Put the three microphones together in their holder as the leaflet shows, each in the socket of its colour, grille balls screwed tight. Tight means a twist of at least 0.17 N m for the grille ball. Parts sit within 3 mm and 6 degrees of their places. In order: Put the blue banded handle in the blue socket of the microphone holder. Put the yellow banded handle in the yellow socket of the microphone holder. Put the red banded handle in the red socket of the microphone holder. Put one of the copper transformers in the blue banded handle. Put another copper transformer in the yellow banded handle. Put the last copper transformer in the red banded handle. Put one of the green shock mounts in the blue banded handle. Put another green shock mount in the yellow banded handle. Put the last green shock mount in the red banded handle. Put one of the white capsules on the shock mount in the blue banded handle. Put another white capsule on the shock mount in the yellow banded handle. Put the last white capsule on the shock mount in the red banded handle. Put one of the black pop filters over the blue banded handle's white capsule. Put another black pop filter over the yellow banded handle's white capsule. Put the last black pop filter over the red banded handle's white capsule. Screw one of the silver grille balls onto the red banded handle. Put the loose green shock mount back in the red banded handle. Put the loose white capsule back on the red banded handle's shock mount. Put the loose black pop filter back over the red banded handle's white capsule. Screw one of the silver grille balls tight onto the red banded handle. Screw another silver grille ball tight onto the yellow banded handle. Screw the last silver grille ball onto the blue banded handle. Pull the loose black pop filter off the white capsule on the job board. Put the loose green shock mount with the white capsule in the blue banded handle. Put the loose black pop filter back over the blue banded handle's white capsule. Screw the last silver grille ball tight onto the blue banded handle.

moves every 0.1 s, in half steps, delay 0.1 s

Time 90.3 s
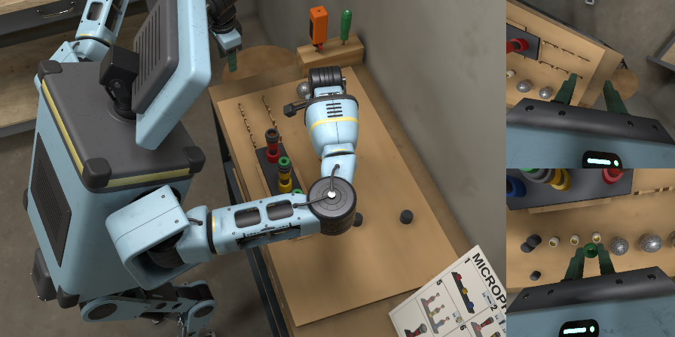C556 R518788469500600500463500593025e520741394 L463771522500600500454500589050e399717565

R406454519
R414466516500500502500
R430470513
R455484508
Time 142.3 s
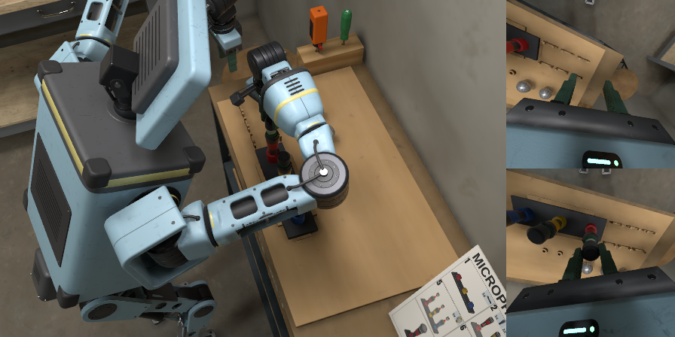C556 R491776472500600500433500574030e517736402 L463771522500600500454500589050e399717565

R500516500
R500518500
R500518500
R500516500
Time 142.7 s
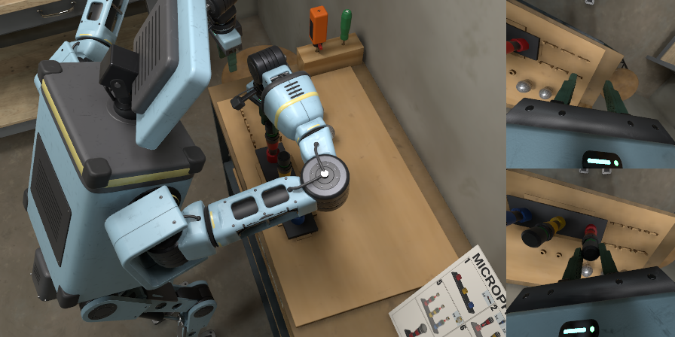C556 R491780472500600500433500574030e518738402 L463771522500600501454500589050e399717565

hold
hold
R500502500500500500519
hold
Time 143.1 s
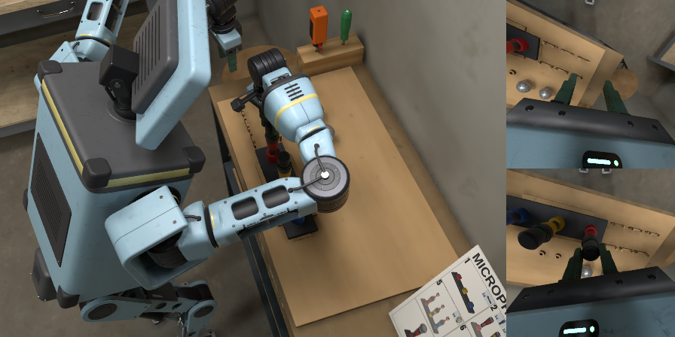C556 R491780472500600500433500574032e518739402 L463771522500600501454500589050e399717565

hold
hold
hold
hold
R500478500e498482498
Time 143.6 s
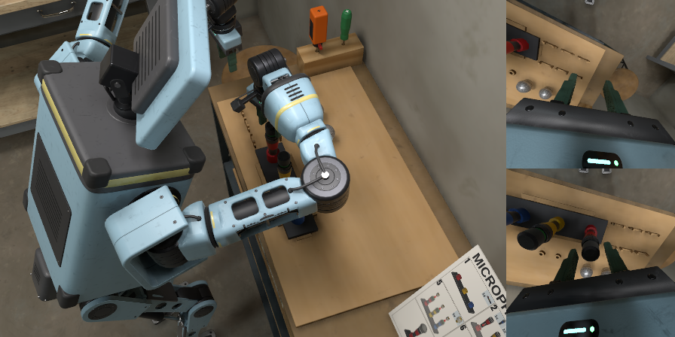C556 R491781472500600500433500574049e518739402 L463771522500600501454500589050e399717565

R500458500e496472500
R500450500e494468503
R500456500
R500472500
